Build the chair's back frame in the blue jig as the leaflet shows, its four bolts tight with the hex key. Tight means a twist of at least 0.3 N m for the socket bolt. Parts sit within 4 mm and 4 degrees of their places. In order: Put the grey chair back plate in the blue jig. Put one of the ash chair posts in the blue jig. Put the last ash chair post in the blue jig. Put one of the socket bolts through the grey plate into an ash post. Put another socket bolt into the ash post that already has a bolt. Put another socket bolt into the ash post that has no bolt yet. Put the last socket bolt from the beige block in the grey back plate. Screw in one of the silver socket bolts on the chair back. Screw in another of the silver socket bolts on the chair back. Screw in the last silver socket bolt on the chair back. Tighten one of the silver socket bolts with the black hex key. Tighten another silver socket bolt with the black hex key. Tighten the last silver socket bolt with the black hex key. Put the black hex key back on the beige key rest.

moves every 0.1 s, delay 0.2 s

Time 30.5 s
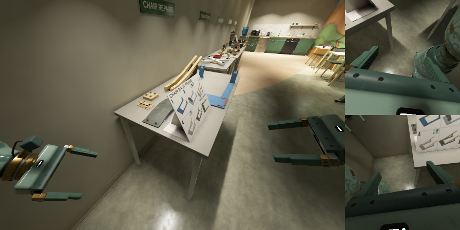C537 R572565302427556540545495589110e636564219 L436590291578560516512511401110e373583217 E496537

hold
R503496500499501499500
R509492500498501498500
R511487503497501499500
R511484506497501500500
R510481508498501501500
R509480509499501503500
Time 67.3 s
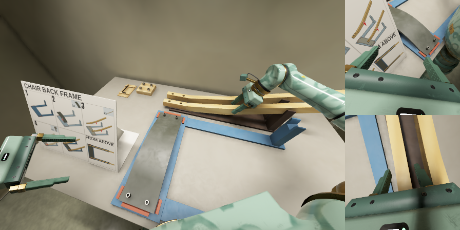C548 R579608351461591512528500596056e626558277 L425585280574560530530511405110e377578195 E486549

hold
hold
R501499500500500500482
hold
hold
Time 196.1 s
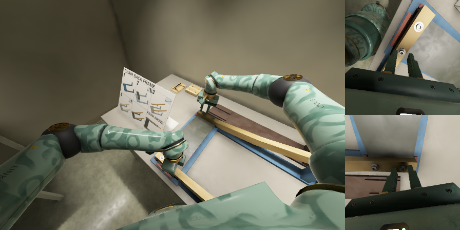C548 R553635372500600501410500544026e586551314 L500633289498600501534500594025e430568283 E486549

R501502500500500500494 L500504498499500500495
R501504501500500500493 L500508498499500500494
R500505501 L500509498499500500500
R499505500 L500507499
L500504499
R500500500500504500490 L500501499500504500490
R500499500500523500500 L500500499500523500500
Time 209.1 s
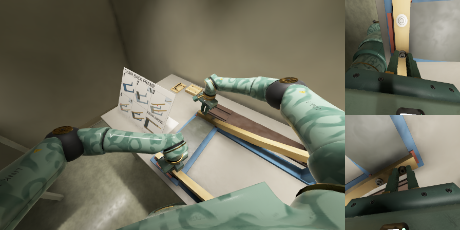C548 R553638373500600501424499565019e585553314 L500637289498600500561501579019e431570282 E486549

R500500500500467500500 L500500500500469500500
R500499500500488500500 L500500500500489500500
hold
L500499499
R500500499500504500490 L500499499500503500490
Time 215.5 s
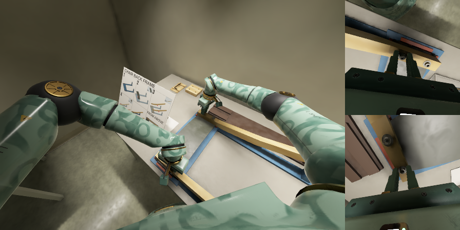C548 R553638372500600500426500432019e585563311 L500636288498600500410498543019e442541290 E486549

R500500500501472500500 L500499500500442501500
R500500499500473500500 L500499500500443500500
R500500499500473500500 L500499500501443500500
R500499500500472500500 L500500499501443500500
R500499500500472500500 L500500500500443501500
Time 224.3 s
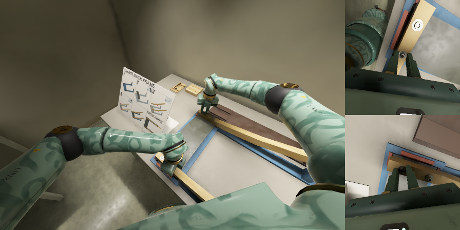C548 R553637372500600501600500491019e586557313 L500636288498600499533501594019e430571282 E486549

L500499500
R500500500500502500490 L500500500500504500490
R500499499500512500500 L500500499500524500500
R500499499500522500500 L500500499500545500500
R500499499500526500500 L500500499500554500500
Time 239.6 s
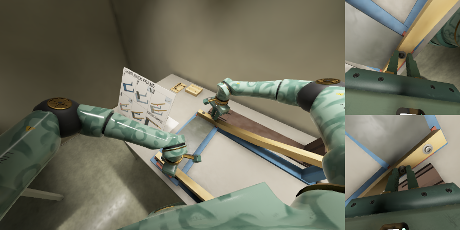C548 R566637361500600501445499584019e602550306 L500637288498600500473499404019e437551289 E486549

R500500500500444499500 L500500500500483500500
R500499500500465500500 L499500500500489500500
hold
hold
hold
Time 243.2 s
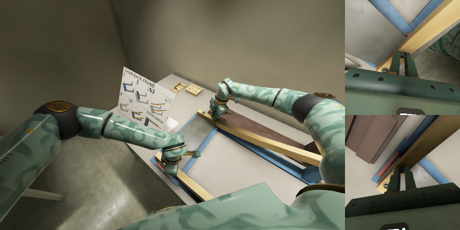C548 R566637361500600500503500400012e603560303 L500637289498600500485500401012e436553288 E486549

R500499501501553500500
R500499500501534500500
R500499500501513500500
hold
hold
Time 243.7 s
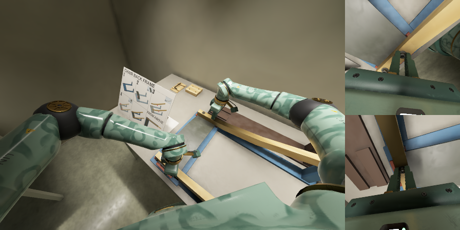C548 R566637361500600500428500430012e603563302 L500637289498600500485500401012e436553288 E486549

R500499500500475500515
R500499500500451500507
R500499500500441500500
R500499499500440500500
R500500499500440500500
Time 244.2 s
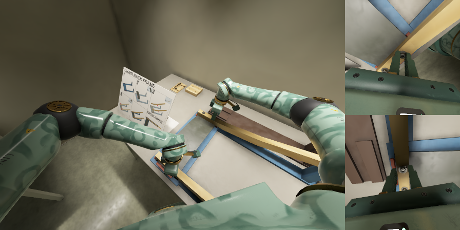C548 R566637361500600500477500403019e603561302 L500637289498600500485500401012e436553288 E486549

R500499499500441500500
R500499499500440499500
R500499499500440500500
R499500499500440500500
R500499500500441500500
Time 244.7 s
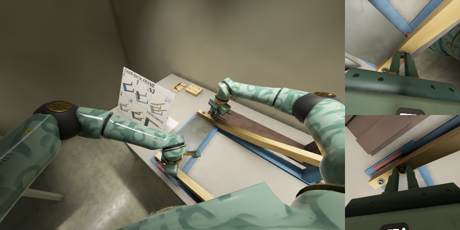C548 R566637361501600500576500436019e603557304 L500637289498600500485500401012e436553288 E486549

R500499500500441500500
R500499499500440500500e499491503
R500500499500440500500
R499499499500441500500
R500499499500441500500
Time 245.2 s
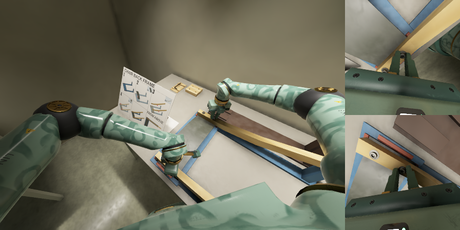C548 R566637361501600500596499529019e602554305 L500637289498600500485500401012e436553288 E486549

R500499500500440500500
R500499500499441500500
R500499499499440500500
R500499499500440500500
R500500499500440500500
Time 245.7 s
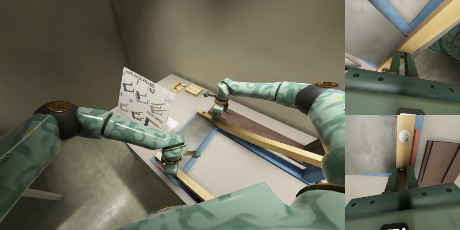C548 R566637361501600500508500600019e602551306 L500637289498600500485500401012e436553288 E486549

R500499499500440500500
R500499500500441500500
R500499499499441500500
R500499499499444500500
R500499500500465500500
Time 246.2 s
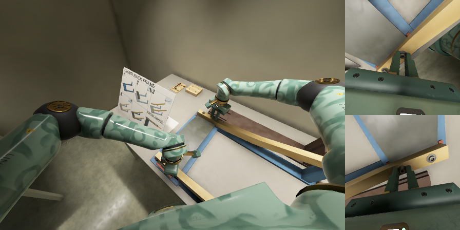C548 R566637361501600501421500561019e601549307 L500637289498600500485500401012e436553288 E486549

R500500500500486500500
hold
hold
R500499499500525500490
R500499499500549500500
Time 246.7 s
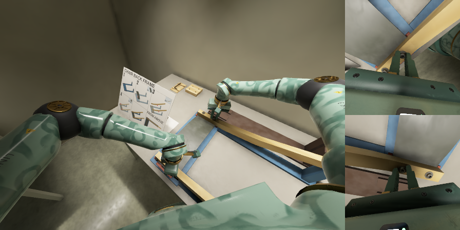C548 R566637361500600500403500523019e601549307 L500637289498600500485500401012e436553288 E486549

R500499499501560500500
R500499499501560500500
R500499499500560500500
R500499500500560500500
R499499500500560500500
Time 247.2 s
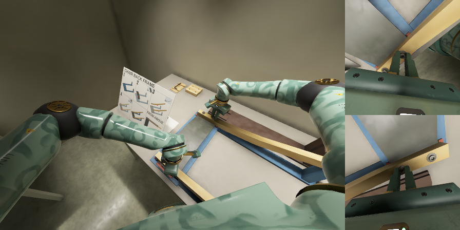C548 R566637361501600500456500590012e602551306 L500637289498600500485500401012e436553288 E486549

R499499500501560500500
R500499500501561500500e501502499
R500499500501560500500
R500499500501559500500
R500499501501559500500
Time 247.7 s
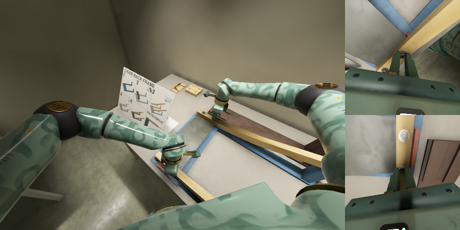C548 R566637361500600500570500572012e602553305 L500637289498600500485500401012e436553288 E486549

R500499501500560500500
R500499501500560500500
R500499501501560499500
R500499501501559499500
R500499501501560500500
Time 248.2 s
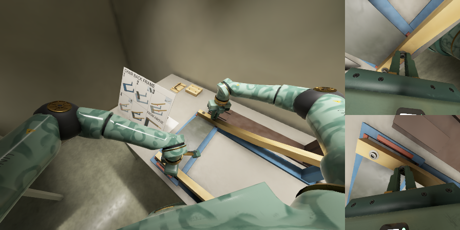C548 R566637361500600499598500482012e603556304 L500637289498600500485500401012e436553288 E486549

R500499501501560500500
R501499501501560500500
R501499501501560500500
R501499501500561500500
R501499501500560500500e500503499
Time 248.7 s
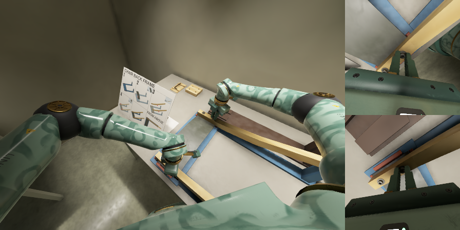C548 R566637361500600500528500404012e603560303 L500637289498600500484500401012e436553288 E486549

R501499501500560499500
R501499500501555499500
R501499500501536500500
hold
R500499500500502500500
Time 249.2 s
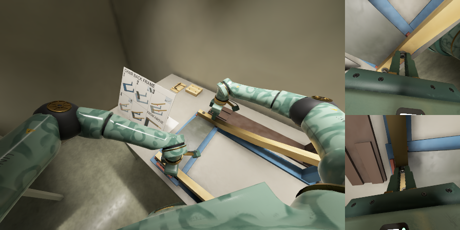C548 R566637361501600500432501427012e603562302 L500637289498600500484500401012e436553288 E486549

hold
R501499500500496499514
R501499500500475500507
R501499500500453500500
R499499499500442500500
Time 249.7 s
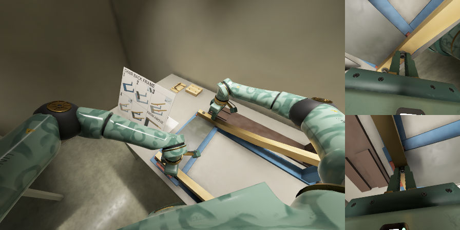C548 R566637361500600500438500421026e603562302 L500637289498600500485500401012e436553288 E486549

R499499499500439500500
R500499500500440500500
R500500499500440500500
R499499499500440500500
R500499499500440500500
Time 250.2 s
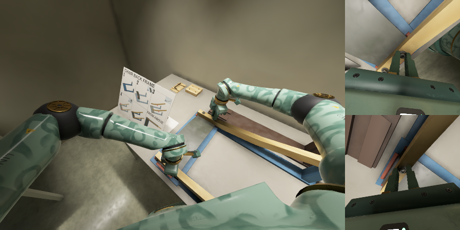C548 R566637361500600500531500405019e603558303 L500637289498600500485500401012e436553288 E486549

R500499500500439500500
R500500499500440500500
R499499499500440500500
R500499499500440500500
R500499499500440500500
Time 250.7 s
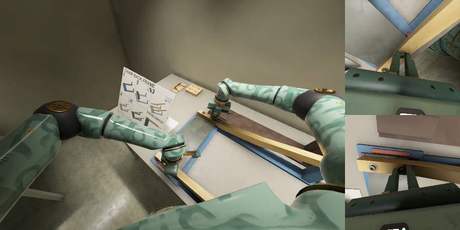C548 R566637361501600500599499484019e602556305 L500637289498600500485500401012e436553288 E486549

R500499499500440500500
R500499500500440500500
R500499499500440500500
R500499500500441500500
R500499499499440500500
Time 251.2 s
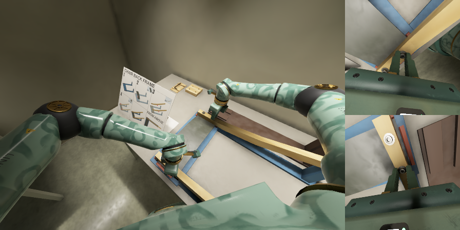C548 R566637361501600500559499581019e602553305 L500637289498600500485500401012e436553288 E486549

R500500499499440500500
R500499500500440500500
R500499499500440500500
R500499499499440500500
R500499500499441500500
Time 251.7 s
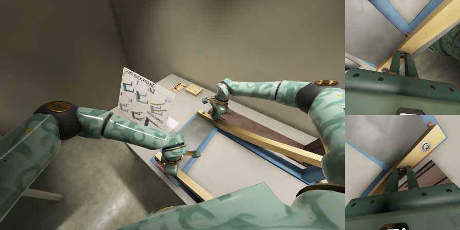C548 R566637361501600501454500589019e602550306 L500637289498600500485500401012e436553288 E486549

R500500499500444500500
R500499499500464500500
R500499499500487500500
hold
hold
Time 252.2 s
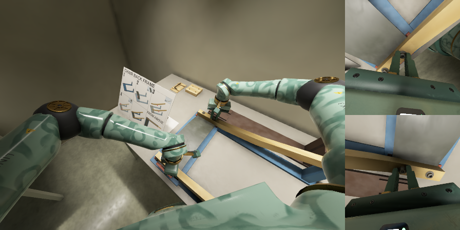C548 R566637361501600500403501523019e601549307 L500637289498600500485500401012e436553288 E486549

R500499500500525500490
R500499500500549500500
R500499500501559500500e500501500
R500499500501560500500
R500499500500561500500
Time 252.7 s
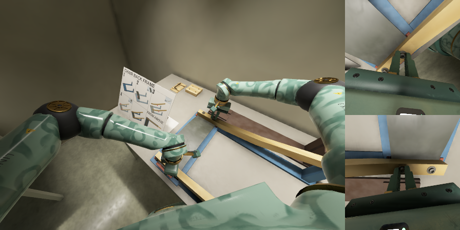C548 R566637361500600500422500563012e601550307 L500637289498600500485500401012e436553288 E486549

R500499500500560500500
R500499500501559500500
R500499500501559500500
R500499500501560500500
R500499500501560500500
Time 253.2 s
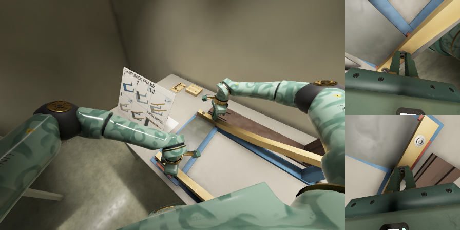C548 R566637361500600500531500595012e602552306 L500637289498600500485500401012e436553288 E486549

R500499500500559500500
R500499500500560500500
R500499500501560499500
R500499500501560499500
R500499500501560500500
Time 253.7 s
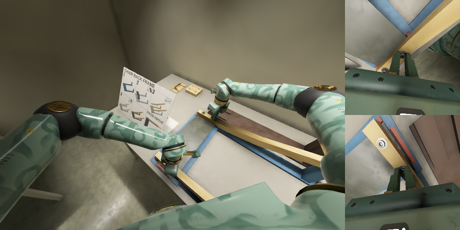C548 R566637361501600500599499515012e602555305 L500637289498600500484500401012e436553288 E486549

R500499500500560500500
R500499500500559500500
R500499500501560500500e501503499
R500499500501560500500
R500499500500559500500
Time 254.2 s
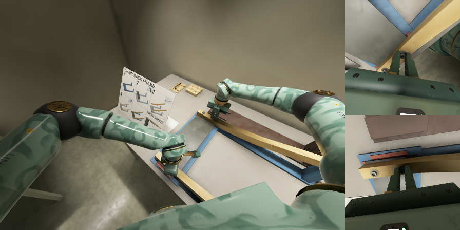C548 R566637361501600500558500419012e603558304 L500637289498600500484500401012e436553288 E486549

R500499500500559500500
R500499500501560500500
R500499500501559500500
R500499500500556500500
R500499501500536500500
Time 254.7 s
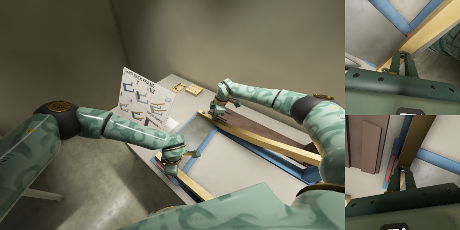C548 R566637361501600500465501406012e603561302 L500637289498600500484500401012e436553288 E486549

R500499501500514500500
hold
hold
R500499500500500500500
hold
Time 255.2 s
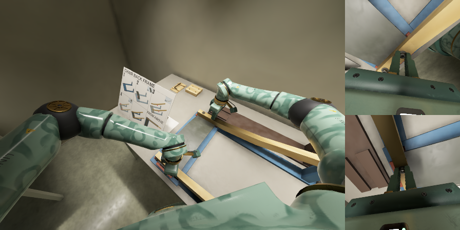C548 R566637361501600499428500430012e603563302 L500637289498600500485500401012e436553289 E486549

hold
hold
R500499499500500500500
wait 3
R500499500501495500515
R500499500501475500507
R500499500501454500500
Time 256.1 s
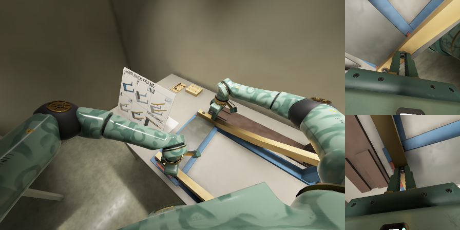C548 R566637361501600499430500429021e603562302 L500637289498600500485500401012e436553288 E486549

R500499500500444500500
R500499500500442500500
R499500499500441500500
R500500499500441500500
R500499499500441500500
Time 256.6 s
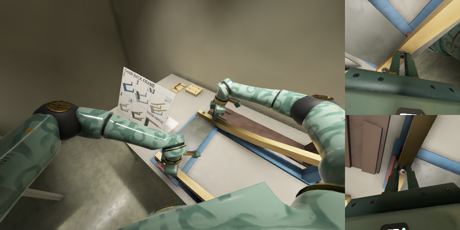C548 R566637361500600500518500402019e603559303 L500637289498600500485500401012e436553288 E486549

R500499499500441500500
R500499500500441500500
R500499500500442500500
R500499499500442500500
R499499499500442500500
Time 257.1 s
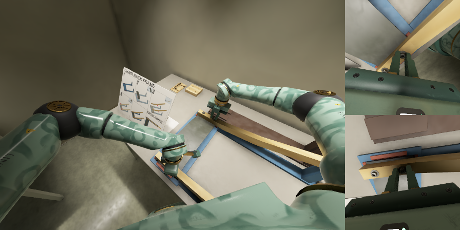C548 R566637361500600500591500459019e603556304 L500637289498600500485500401012e436553288 E486549

R500500499500442500500
R500500499500442500500
R500499499500442500500
R500499500500442500500
R500500500500441500500
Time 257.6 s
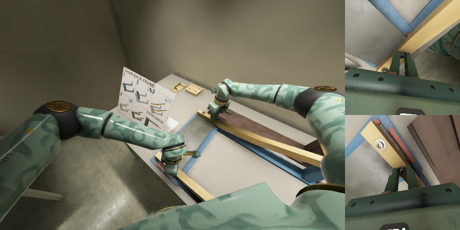C548 R566637361501600500580499560019e602554305 L500637289498600500485500401012e436553288 E486549

R500499499500442500500
R500499499500442500500
R500500499500445500500
R500499499499465500500
R500499499500487500500
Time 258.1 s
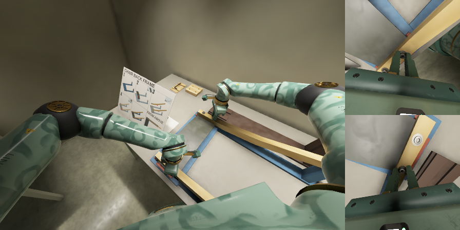C548 R566637361500600501486499599019e602552306 L500637289498600500485500401012e436553288 E486549

R500499500500498500500
hold
hold
R500500499500524500490
R500500499500548500500
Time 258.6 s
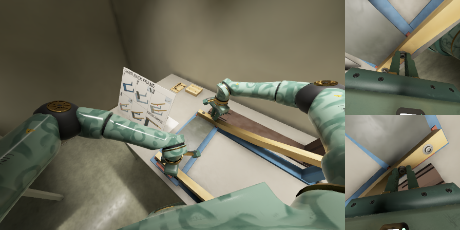C548 R566637361500600500465500594019e602551306 L500637289498600500485500401012e436553288 E486549

R500500500501558500500 L500500499
R500500500501557500500
R500499500500543500500
R500499500500528500500e499499501
R500499500500520500500
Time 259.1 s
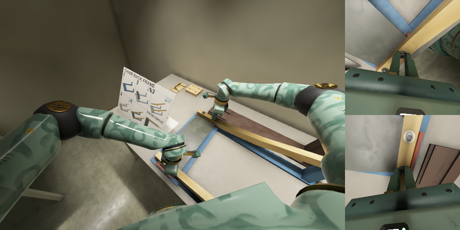C548 R566637361500600500547500588012e602554305 L500637289498600500484500401012e436553289 E486549

R500499500501519500500
R500499500501520500500
R500499500500522500500
R500499500500535500500
R500499500500549500500
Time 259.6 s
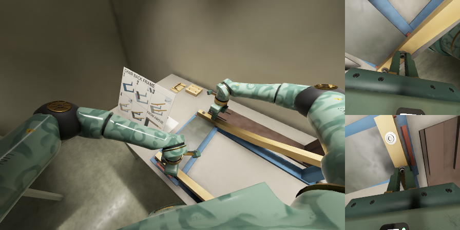C548 R566637361500600500577500564012e602554305 L500637289498600500485500401012e436553288 E486549

R500499500501556500500
R500499500500556499500
R500499500500543500500
R500499500500529500500
R500499500501521500500
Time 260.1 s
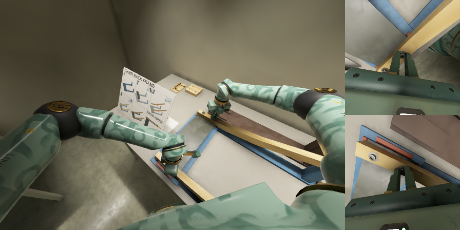C548 R566638361501600500598499480012e602556304 L500637289498600500484500401012e436553288 E486549

R500499500501520500500
R500499500500519500500
R500499500500521500500
R500499500500535499500
R501499500500550500500
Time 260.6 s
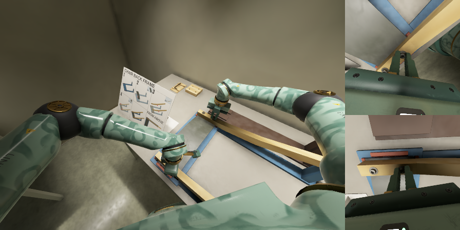C548 R566638361500600500583500444012e603558304 L500637289498600500485500401012e436553288 E486549

R500499500501557500500
R501499500501555500500
R500499500500543500500
R500499500500529500500
R500499500500521500500
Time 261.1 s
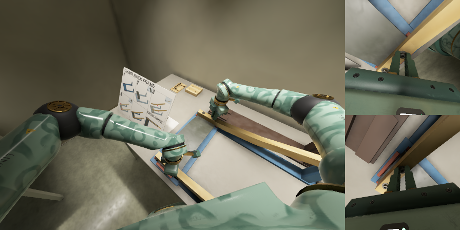C548 R566638361500600500508500400012e603561303 L500637289498600500484500401012e436553288 E486549

R500499500500519500500
R501499500500519500500e500499501
R501499500500522500500
R501499500501536500500
R501499500501546500500
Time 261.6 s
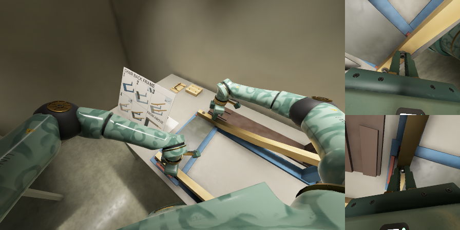C548 R566637361500600500464500407012e603561302 L500637289498600500485500401012e436553288 E486549

R500499500500533500500
hold
hold
hold
R501499500500478500514
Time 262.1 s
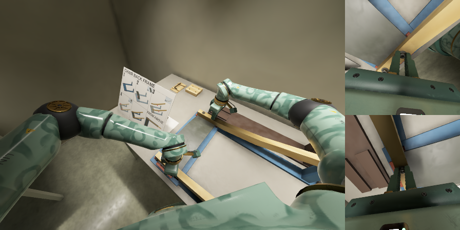C548 R566638361500600500427500431012e603563302 L500637289498600500485500401012e436553288 E486549

R501499500500456500507
R500499500500447500500
R499499499500446500500
R499500499500446500500
R500500499500446500500
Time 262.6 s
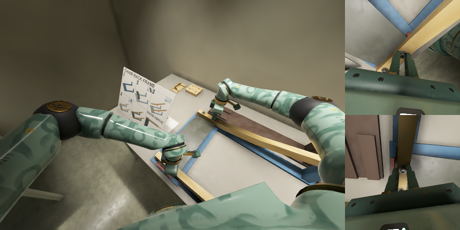C548 R566637361500600500489500401019e603561303 L500637289498600500485500401012e436553288 E486549

R500500499500446500500
R500499499500446500500
R500499499500446500500
R500499500500446500500
R500499500500446500500
